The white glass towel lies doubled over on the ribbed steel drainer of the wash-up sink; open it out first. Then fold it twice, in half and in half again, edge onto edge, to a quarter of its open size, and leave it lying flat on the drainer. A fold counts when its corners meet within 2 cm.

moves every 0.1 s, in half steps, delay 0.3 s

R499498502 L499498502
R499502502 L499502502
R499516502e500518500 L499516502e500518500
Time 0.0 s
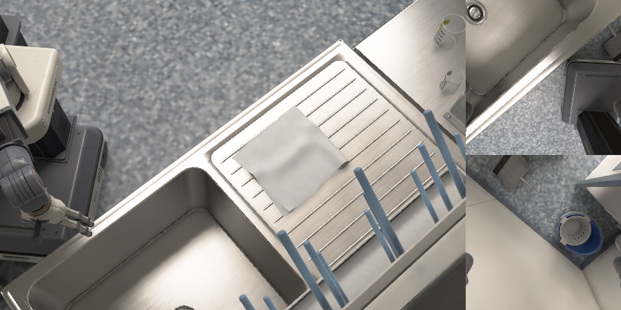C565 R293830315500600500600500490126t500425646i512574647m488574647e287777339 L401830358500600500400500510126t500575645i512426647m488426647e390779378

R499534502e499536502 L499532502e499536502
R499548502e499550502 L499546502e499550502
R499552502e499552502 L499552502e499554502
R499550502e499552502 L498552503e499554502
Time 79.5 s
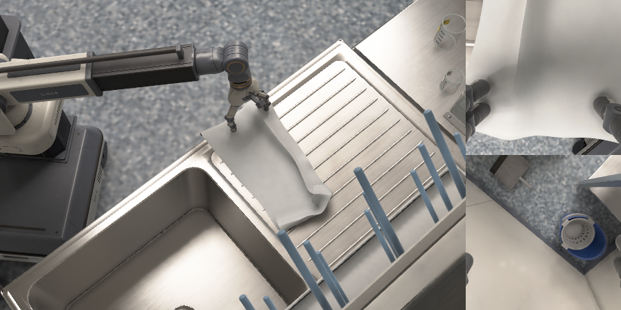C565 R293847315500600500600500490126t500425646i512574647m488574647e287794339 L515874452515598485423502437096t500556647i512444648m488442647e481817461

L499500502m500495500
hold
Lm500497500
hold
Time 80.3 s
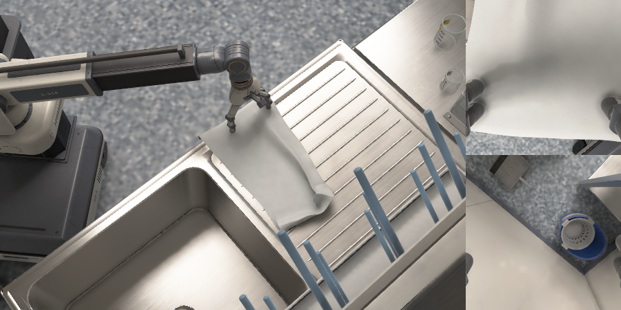C565 R293847315500600500600500490126t500425646i512574647m488574647e287794339 L515874452514598485423501437108t500563646i512439647m488437646e481817462

L503456495497498498500t500488500m500513500
L508448488494498494500i500511500m500513500
L516452472490496489500t500496500m500506500
L526464457487494484500t500497500m500505500
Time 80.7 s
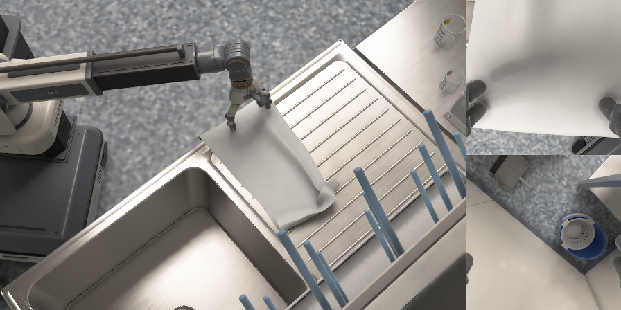C565 R293847315500600500600500490126t500425646i512574647m488574647e287794339 L515872452514598485423501437100t500558645i512442647m488441646e481816462

L535478442483494479500t500505500
L541488434479492477500t500501500i500506500m500506500
L543494430477492473500t500498500i500501500m500501500
L543494430477492473500t500495500i500503500m500502500
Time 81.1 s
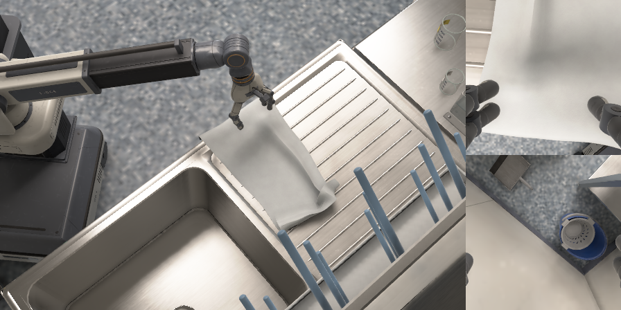C565 R293847315500600500600500490126t500425646i512574647m488574647e287794339 L518864448520596480424502435081t500550646i512452646m488452646e481810460

L542496432477490473500i500498500m500498500
L542496432477490473500
L541498436478490471500
L541502441479492470500
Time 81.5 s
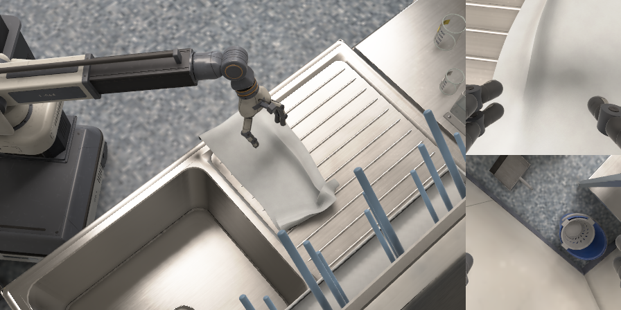C565 R293847315500600500600500490126t500425646i512574647m488574647e287794339 L527862434537587468428505430078t500550646i512455647m488455646e480813454

L540504442482490469500
L540506445482490469500
L539504447481490471500
L534506455483492475500
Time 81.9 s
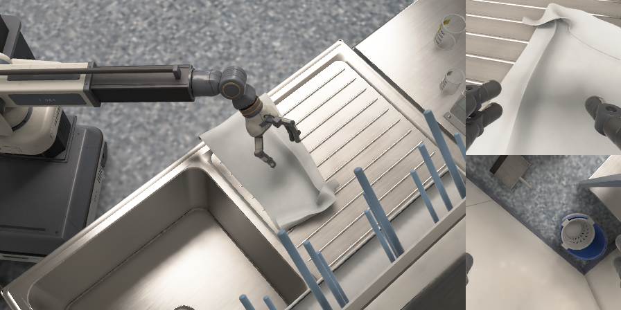C565 R293847315500600500600500490126t500425646i512574647m488574647e287794339 L538861418556571458435506424077t500548646i512454647m488454646e479821446

L525502466487494480500
L516500479493496486500
L507498490
hold
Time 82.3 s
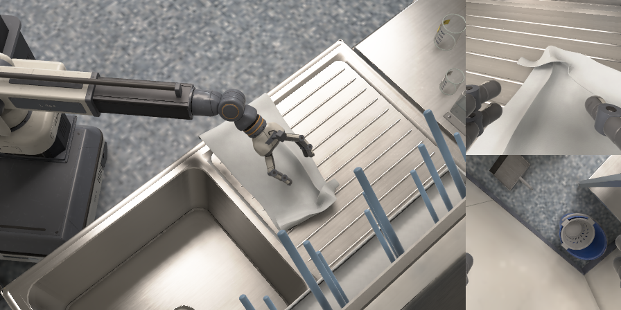C565 R293847315500600500600500490126t500425646i512574647m488574647e287794339 L546862408570555454441508419077t500548646i512454647m488454646e478831439

L497498501498500499500
hold
hold
L500502500498500496500t500497500i500503500m500502500
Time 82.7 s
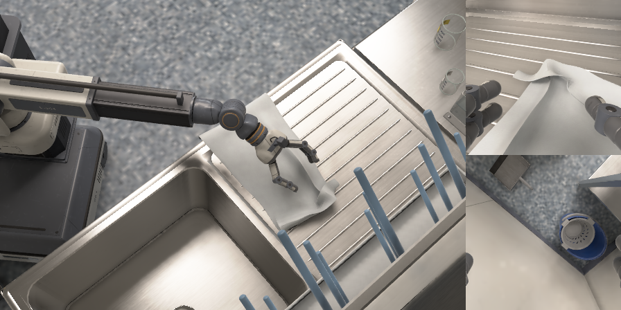C565 R293847315500600500600500490126t500425646i512574647m488574647e287794339 L549863404575547454444509418077t500548646i512454647m488454646e478835436

L502512497495502490500m500503500
L503526492491504485500
L505534492489504481500t500498500i500503500m500503500
L504534493489504483500t500499500i500501500m500501500
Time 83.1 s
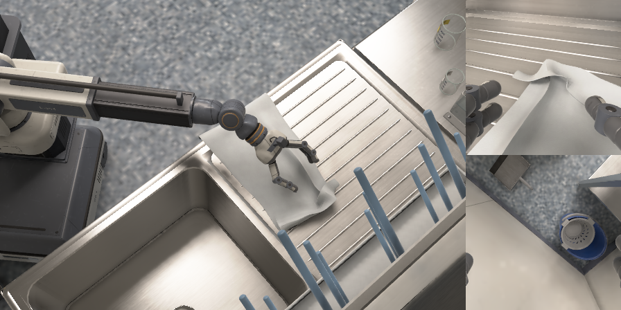C565 R293847315500600500600500490126t500425646i512574647m488574647e287794339 L549863404575546453444509418077t500548646i512454647m488454646e478836436

L502530497493502488500
L500524500i500499500m500499500
L498520499
L497514501
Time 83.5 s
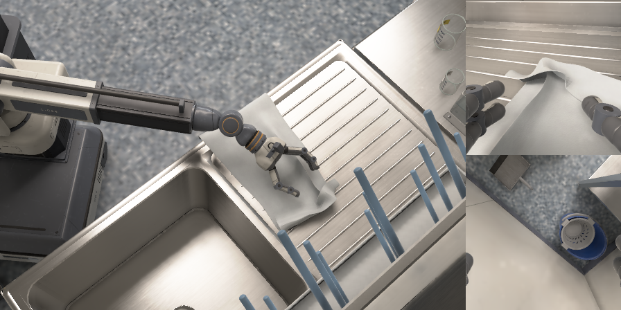C565 R293847315500600500600500490126t500425646i512574647m488574647e287794339 L551870401579533448443510419070t500544646i512457647m488457646e477847437

L497508501
L499502502
hold
hold
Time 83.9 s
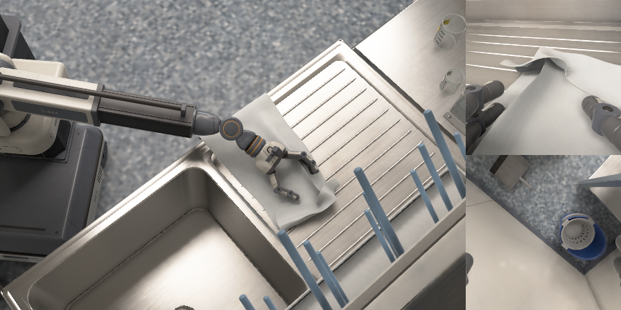C565 R293847315500600500600500490126t500425646i512574647m488574647e287794339 L551875401580531448443510419071t500544646i512457647m488456646e477853437

L501500503497502501500t500509500i500492500m500491501
L504500505497504501500t500517500i500483500m500480500
L506500506499506502500t500522500i500478500m500472499
L506500506499506502500t500518499m500472496
L504500505499504502500t500515498m500479495
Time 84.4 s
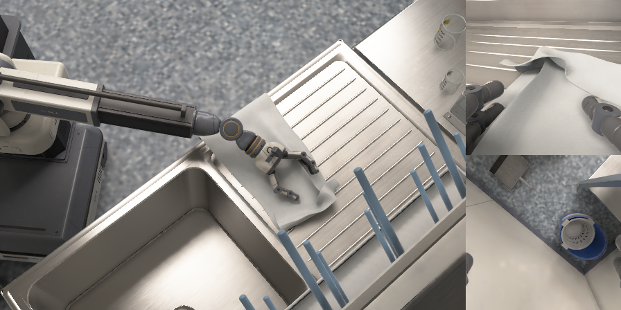C565 R293847315500600500600500490126t500425646i512574647m488574647e287794339 L551875401580531448443511419071t500544646i512456647m488456646e478853438

L504500505499504502500t500511498m500498500
L504500505t500509497m500507502
L504500505500504500500i500499500m500510503
L504500505500504500500m500507502
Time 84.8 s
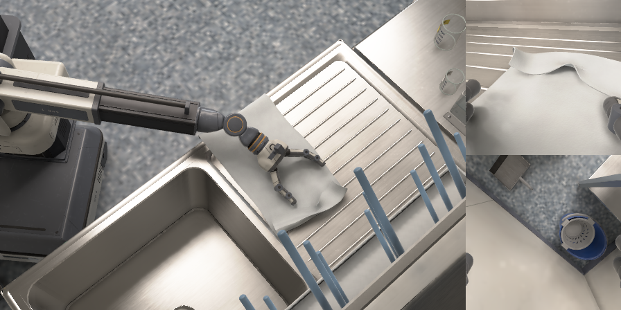C565 R293847315500600500600500490126t500425646i512574647m488574647e287794339 L552875402578530445440509421117t500565646i512435647m488427645e480854440

L504500505500504500500m500505501
L504500505500504500500t500500501m500505501
L504500505499504502500t500494503i500502500m500504501
L506500506499504502500t500488504i500505501m500505502
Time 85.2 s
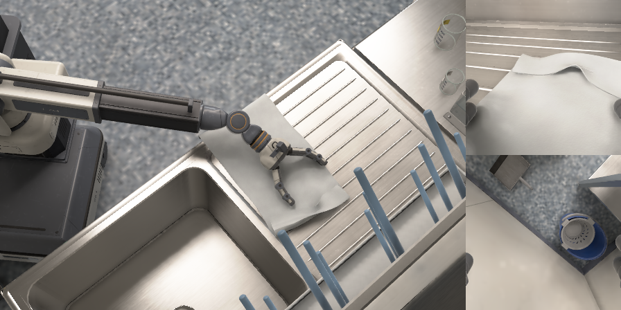C565 R293847315500600500600500490126t500425646i512574647m488574647e287794339 L553875403576530443438508422125t500574643i512433647m488430646e482854442

L506500506499504502500t500487504i500506502m500505502
L506500506499504502500i500505501
L506502506m500504501
L504502505499502502500t500499500i500501500m500502500
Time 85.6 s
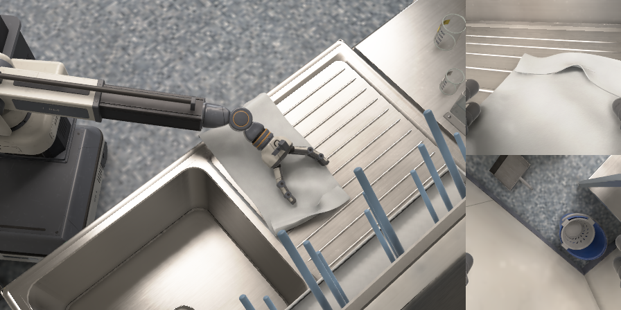C565 R293847315500600500600500490126t500425646i512574647m488574647e287794339 L554875404575530441436507423120t500571645i512435647m488433647e484854443

L502502504
Lt500501499
Li500499499
Lt500501499
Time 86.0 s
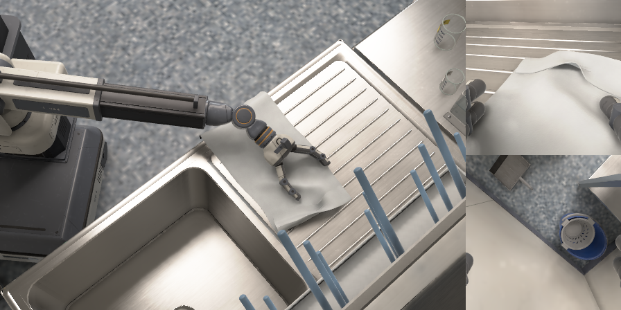C565 R293847315500600500600500490126t500425646i512574647m488574647e287794339 L555875405574530439435508425107t500562648i512440648m488437648e486854445

Lm500500499
hold
hold
Li500501500
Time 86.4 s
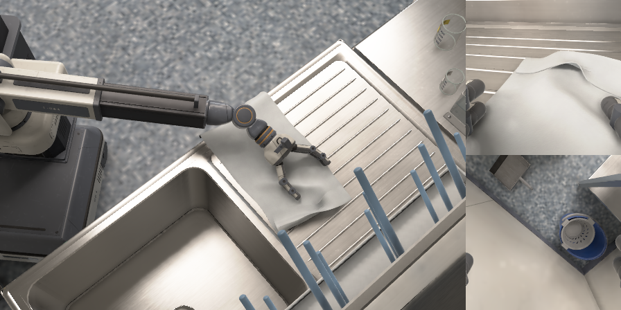C565 R293847315500600500600500490126t500425646i512574647m488574647e287794339 L556875405573530439435508425108t500563646i512439647m488438647e486854445

hold
L498502503
L496502507
L489502514
L481502521
L476502530
L474502533
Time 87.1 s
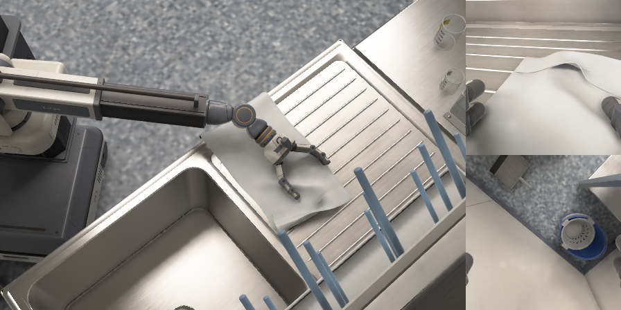C565 R293847315500600500600500490126t500425646i512574647m488574647e287794339 L555875406573530439434508425108t500563646i512439647m488438646e486854445

L471502534
L472502532
L476502530
L482502524
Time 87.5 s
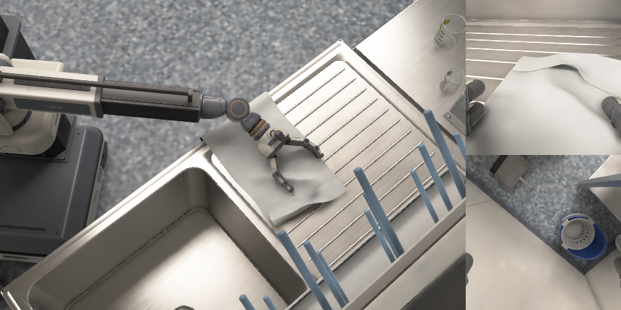C565 R293847315500600500600500490126t500425646i512574647m488574647e287794339 L551875411573530439435508425108t500563646i512439647m488437646e482854450

L489502514
L494502506
hold
hold
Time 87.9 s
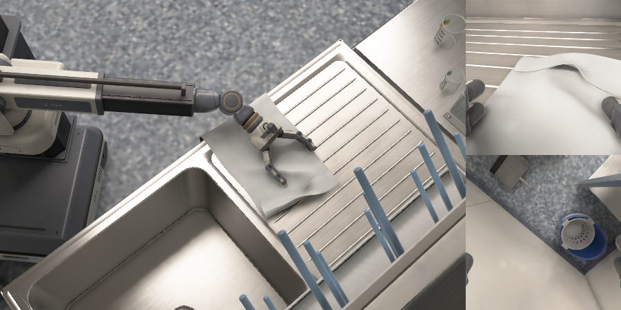C565 R293847315500600500600500490126t500425646i512574647m488574647e287794339 L547875416573530439435508425108t500563646i512439647m488437646e477854454

L496492502
L496482502t500496500i500502500m500504501
L500466500t500493500i500505500m500506501
L502454494501500503500m500506501
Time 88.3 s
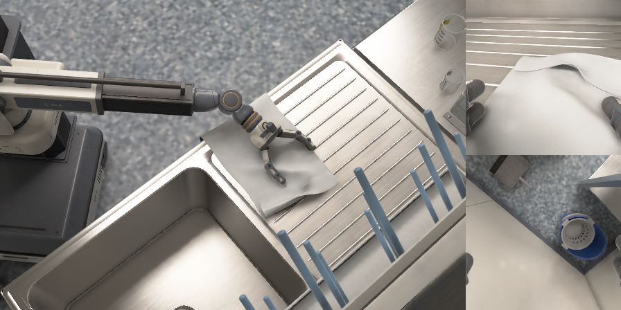C565 R293847315500600500600500490126t500425646i512574647m488574647e287794339 L546875416573530439434508425108t500563646i512439647m488437646e476854455

L505456482504500505500t500496499i500505499m500506499
L506462468507500504500t500492499i500511499m500510499
L511476454510500507500i500511500m500510500
L513484447512500508500t500493500i500513500m500512500
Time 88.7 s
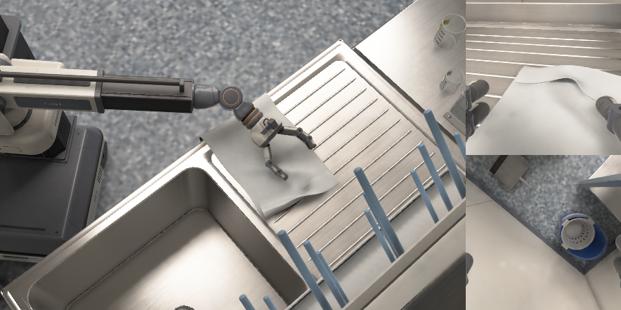C565 R293847315500600500600500490126t500425646i512574647m488574647e287794339 L547869416573532439434507425097t500557646i512443647m488442647e477848454

L515490443515498507500t500494500i500513500m500512500
L515492448515498507500t500494500m500512500
L509492461510498507500t500493500i500505500m500505500
L505494474507500504500t500492500i500503500m500505500
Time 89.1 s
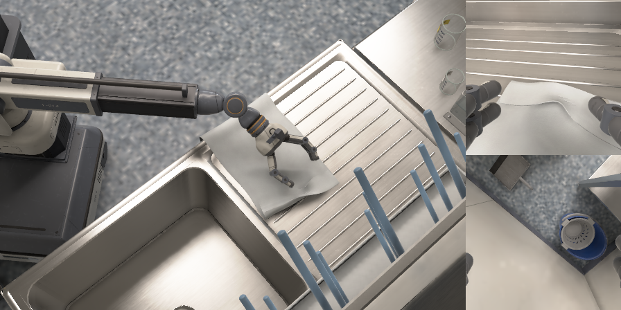C565 R293847315500600500600500490126t500425646i512574647m488574647e287794339 L549865406571540442434509425078t500550645i512456647m488454647e480841446

L500494488t500491500
Lt500499500i500504500m500505500
Lt500498500i500501500m500501500
Lt500498500i500502500m500502500
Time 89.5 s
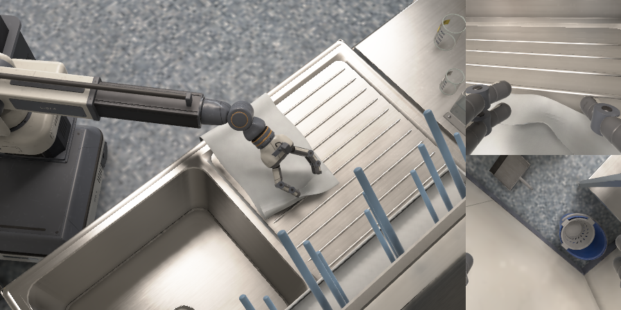C565 R293847315500600500600500490126t500425646i512574647m488574647e287794339 L551864398570546446434512426062t500542646i512463646m488463647e484836437

Li500503500m500503500
L494496498501494503500t500489500i500505500m500505500
L489496495501488506500t500495500m500505500
L480494490503480509500t500495500i500505500m500505500
L474494488503474514500i500501500m500501500
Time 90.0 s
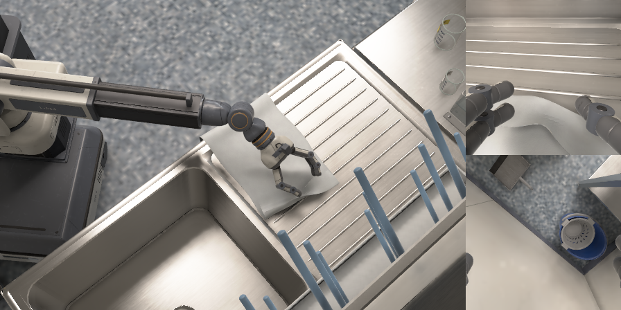C565 R293847315500600500600500490126t500425646i512574647m488574647e287794339 L551864398570547446434512426055t500538646i512466646m488466647e484836436

L469492485505468515500t500495499i500503499m500503499
L468494484506466516500t500497500i500503500m500502500
L469492482505464518500i500502500m500503500
L469492482505464518500t500499500m500501500
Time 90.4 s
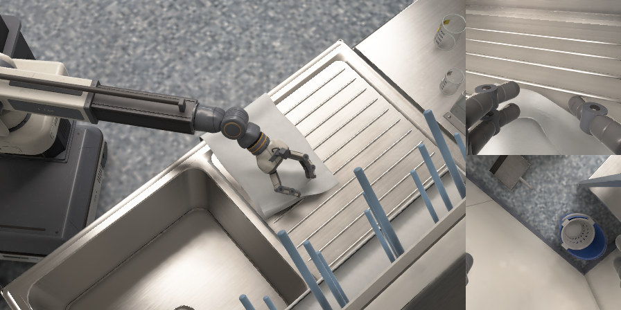C565 R293847315500600500600500490126t500425646i512574647m488574647e287794339 L548864396573552455443509418044t500531646i512471646m488471647e479833429

L469492485505464518500t500497500i500501500m500502500
L469492485505464518500t500499500m500501500
L469492485505464518500m500500501
L470494483507464519500t500501500m500499500
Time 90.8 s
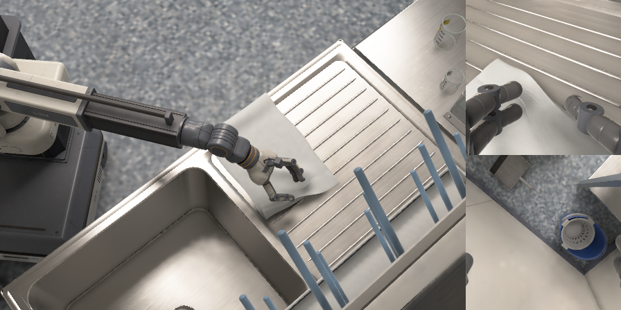C565 R293847315500600500600500490126t500425646i512574647m488574647e287794339 L543864394574561473461507408039t500528645i512473646m488473647e473827416

L472494484505466518500
L474494485505470515500
L479494489504476512500
L485494493505484508500
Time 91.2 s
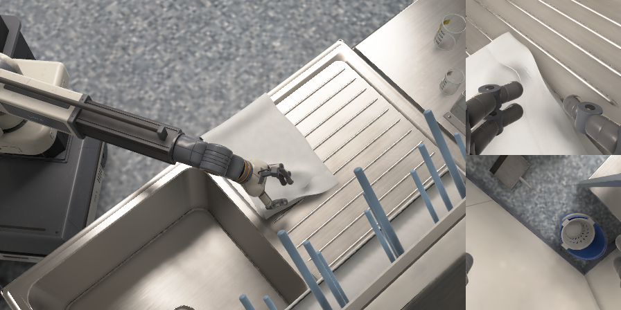C565 R293847315500600500600500490126t500425646i512574647m488574647e287794339 L536863390569572497488508401037t500527645i512474646m488473647e471822403

L492494497502492504500
hold
hold
hold
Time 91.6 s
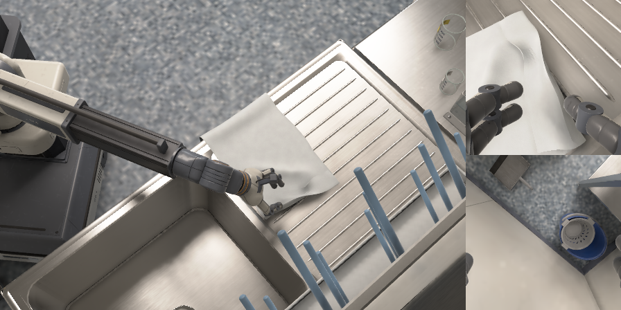C565 R293847315500600500600500490126t500425646i512574647m488574647e287794339 L532863388562578511505511401037t500528645i512474646m488473647e472818393

L494506501499500502500t500498500m500501500
L491518499501498503500t500495499i500503500m500504499
L487530498499498504500t500499500i500501500m500501500
L486538496499498504500t500496499i500503499m500503499
L488536500t500499500i500501500m500500501
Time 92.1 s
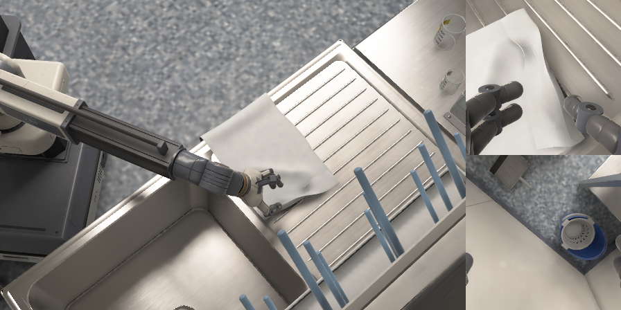C565 R293847315500600500600500490126t500425646i512574647m488574647e287794339 L531863388561578512505511401037t500528645i512474646m488473647e472818392

L493528500501500503500t500496500i500503500m500503500
L496520502t500500501i500500501m500500501
L499512502t500502501
L499504502
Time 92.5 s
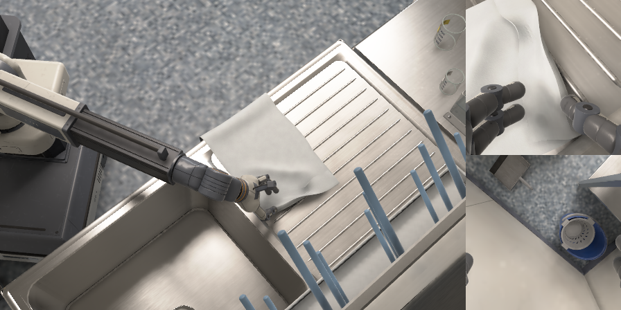C565 R293847315500600500600500490126t500425646i512574647m488574647e287794339 L529871387559580513507511401031t500524645i512476646m488476646e471824391

Lt500502500
hold
hold
L498500499t500495500i500505500m500505500
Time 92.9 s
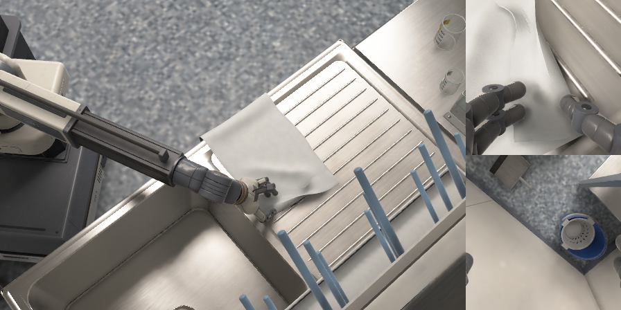C565 R293847315500600500600500490126t500425646i512574647m488574647e287794339 L528874387558581513506512401031t500525646i512476647m488476647e471827391

hold
L499502497t500495500i500505500
L499502497t500495500i500505500m500505500
L501502496t500495500i500505500m500505500
L501502496t500495500i500505500m500501500
L501502496t500494500i500505500
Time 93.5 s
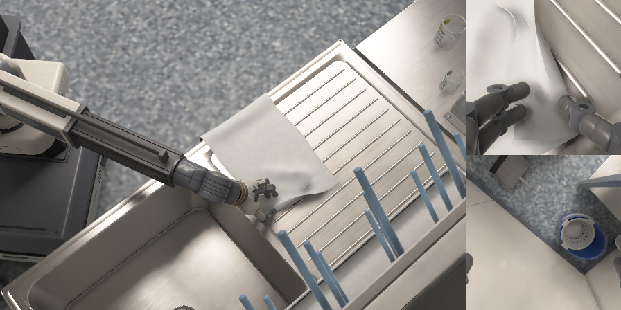C565 R293847315500600500600500490126t500425646i512574647m488574647e287794339 L528874387558580513506512401025t500521646i512480647m488478647e471827391

L499502497t500494500i500505500
L499502497t500494499i500505500
L499502497t500493499i500505500m500502499
L498502496t500493499i500506500
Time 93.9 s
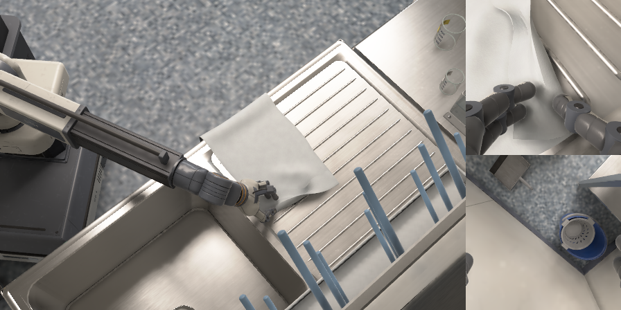C565 R293847315500600500600500490126t500425646i512574647m488574647e287794339 L528874386558580513506512401019t500517646i512486647m488476647e471827390

L499502494i500506500
Lt500495500i500506500m500501500
Lt500495500i500506500
Li500505500
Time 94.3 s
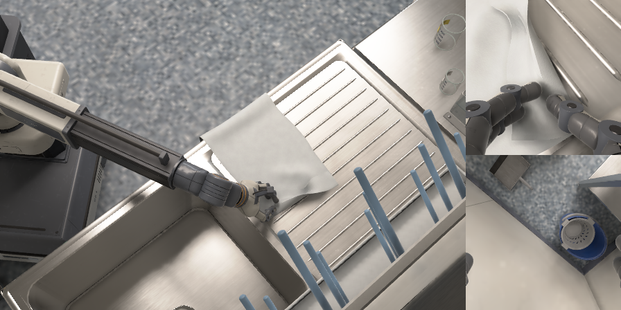C565 R293847315500600500600500490126t500425646i512574647m488574647e287794339 L528874385558580513506512401010t500510645i512491647m488475647e471827389

Li500502499m500501500
Lt500496498i500505498m500505499
Lt500492496i500507496m500508498
hold
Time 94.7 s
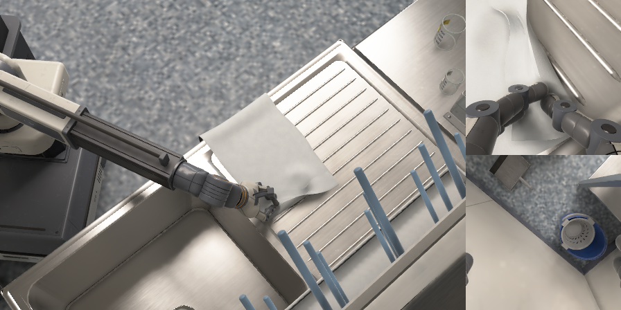C565 R293847315500600500600500490126t500425646i512574647m488574647e287794339 L528874385558580513506512401003t500506646i512496648m488475647e471827389

hold
hold
L499496502
L499492502t500500499i500499499m500503499
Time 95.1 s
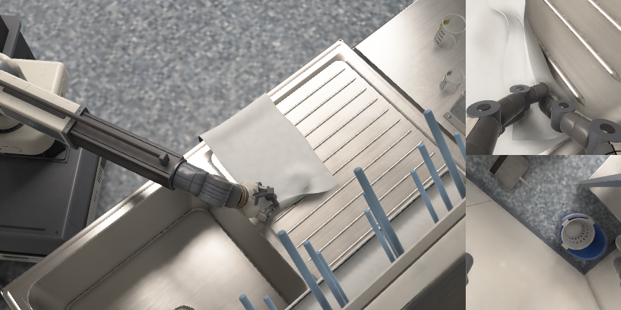C565 R293847315500600500600500490126t500425646i512574647m488574647e287794339 L529874385558580513506512401000t500504645i512498647m488476646e471827389

L499482502t500519502i500483502m500492501
L499474502499498497500t500533501i500470501m500481501
L499468502501494496500t500536501i500466501m500480501
L498470499500492493500t500525499i500473499m500486500
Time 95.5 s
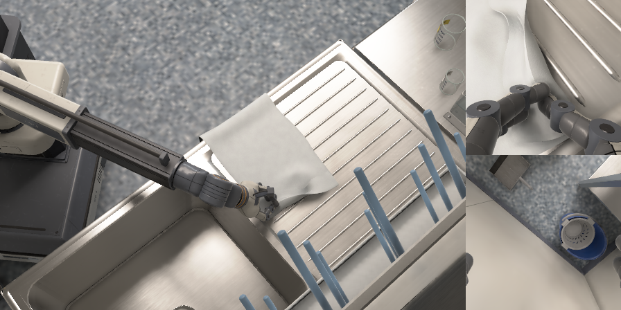C565 R293847315500600500600500490126t500425646i512574647m488574647e287794339 L529874385558581513506512401000t500503645i512497647m488480645e471826389

L500474500499488490500
L500478500500484488500i500492499
L502484501500486488500
L500488500501490491500
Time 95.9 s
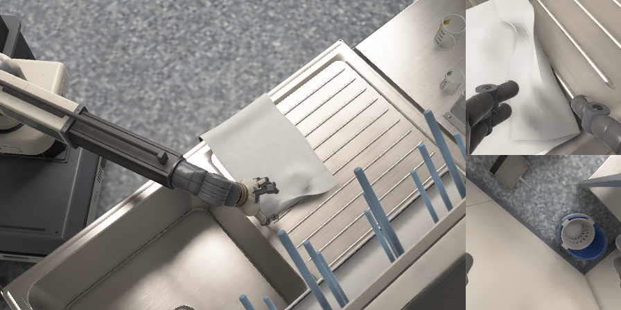C565 R293847315500600500600500490126t500425646i512574647m488574647e287794339 L529869385559579515510512401058t500538646i512466648m488461647e471823388

hold
hold
hold
hold
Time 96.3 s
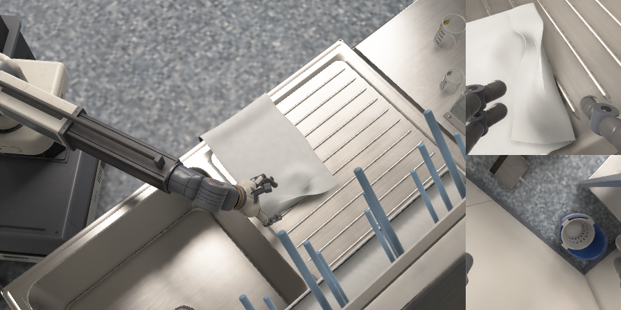C565 R293847315500600500600500490126t500425646i512574647m488574647e287794339 L529866385563574521520511403067t500543646i512458647m488459647e469823385

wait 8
L505496503503500495500t500492500i500508500m500508500
L513496506508502488500t500488500i500512500m500512500
L523498508510504480500t500488500i500512500m500512500
L531500511514506475500t500498500i500502500m500502500
L531504511514506475500t500494499i500505499m500505499
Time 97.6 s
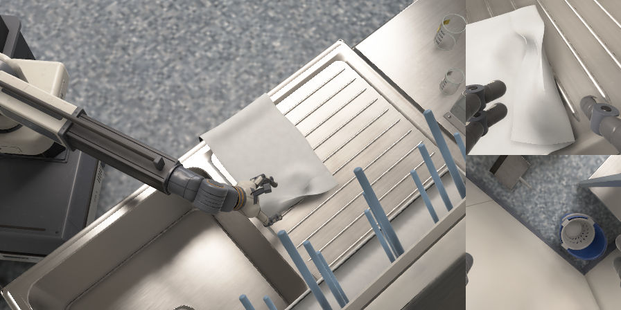C565 R293847315500600500600500490126t500425646i512574647m488574647e287794339 L530866385564573522521511403066t500542646i512459647m488459647e469823384

L526510507511504479500t500498500i500502500m500501500
L516520505508502488500t500494499i500505499m500504499
L505526503504502493500t500499500i500502500m500502500
L501526503t500497500i500502500m500502500
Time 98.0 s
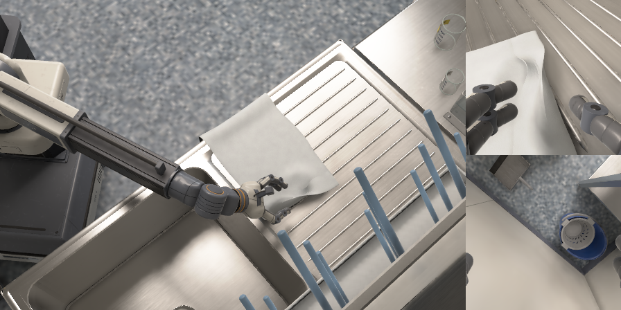C565 R293847315500600500600500490126t500425646i512574647m488574647e287794339 L536866386575561526519517403047t500532646i512468647m488468647e469830384

L499522502t500501500
L499516502
L497510501
hold
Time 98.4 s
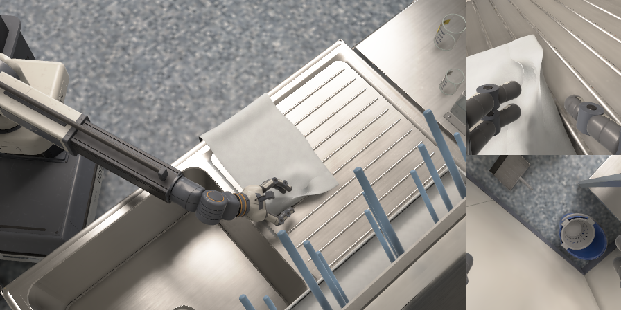C565 R293847315500600500600500490126t500425646i512574647m488574647e287794339 L539872387579555527519519404039t500528645i512472646m488472646e469838384

hold
hold
Lt500496500i500505500m500504500
hold
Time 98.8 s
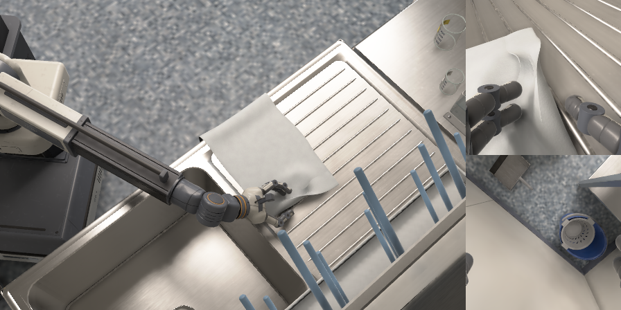C565 R293847315500600500600500490126t500425646i512574647m488574647e287794339 L539875387579555527519519404039t500529645i512473647m488472646e469840384

Lt500496500i500505500m500504500
Lt500496500i500505500m500504500
Lt500496500i500505500m500504500
Lt500496500i500505500m500504500
Lt500496500i500505500m500504500
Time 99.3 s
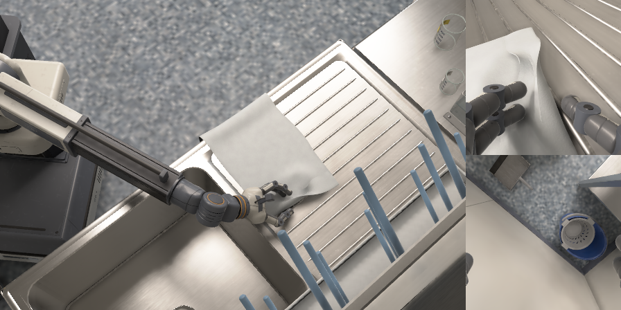C565 R293847315500600500600500490126t500425646i512574647m488574647e287794339 L539875387579555527519519404031t500525645i512477647m488476646e469840384

Lt500496500i500505500m500504500
Lt500496500i500505500m500504500
Lt500496500i500505500m500505500
Lt500496500i500505500m500505500
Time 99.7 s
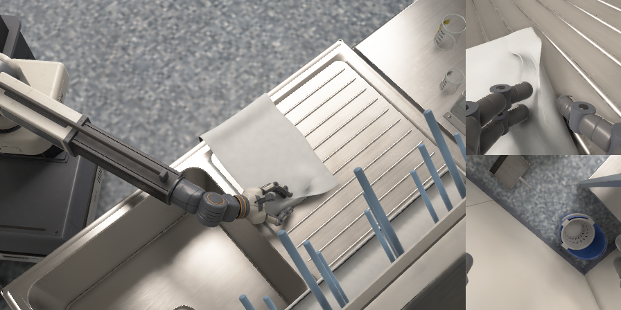C565 R293847315500600500600500490126t500425646i512574647m488574647e287794339 L539875387579555527519519404022t500520645i512483647m488480646e469840384

Lt500496500i500505500m500505500
Lt500495500i500505500m500506500
L499498502t500495500i500505500m500506500
Lt500495500i500506500m500507499
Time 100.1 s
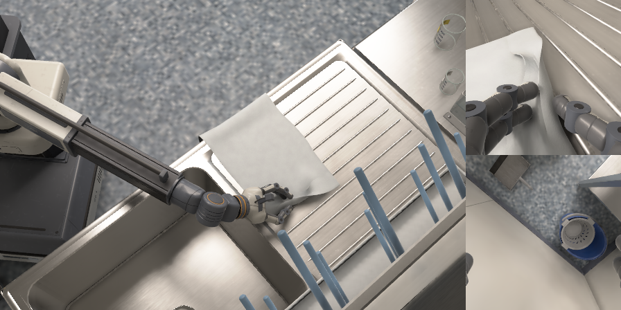C565 R293847315500600500600500490126t500425646i512574647m488574647e287794339 L539874387579555527519519404014t500516645i512488647m488483647e469840384

Lt500494500i500506500m500507499
Lt500494500i500506500m500508499
Lt500493499i500507499
L499500502t500496498i500504498m500504498
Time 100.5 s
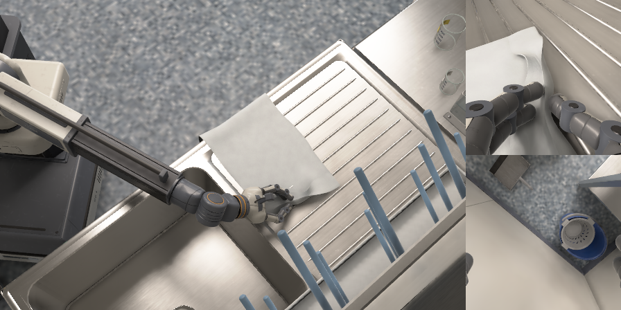C565 R293847315500600500600500490126t500425646i512574647m488574647e287794339 L539874387579555527519519404006t500513646i512493647m488486648e469840384

Lt500492497i500508497m500507498
Lt500489496i500509496m500508497
Lt500489496
hold
